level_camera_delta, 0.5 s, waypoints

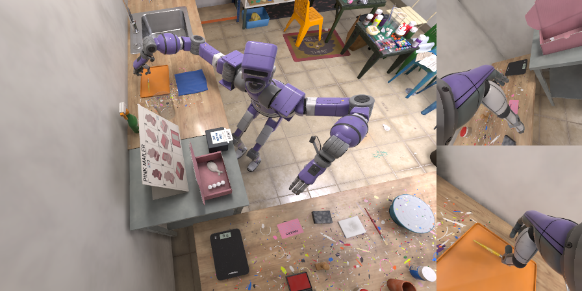R -517 970 1017, 0 100 0, -98 0 -21, 11, tips 17 28 106, 17 65 108, 6 43 74, -10 40 66. L 342 897 277, 0 100 0, 69 0 73, 96, tips 15 12 123, 21 -106 124, 4 -106 125, -13 -107 122. Base. Camera 1065, -3 89 45, 100 3 0

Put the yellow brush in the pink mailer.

R498602501500499500499t500500500i500500500m500500500r500500500 L500500500 B500500500
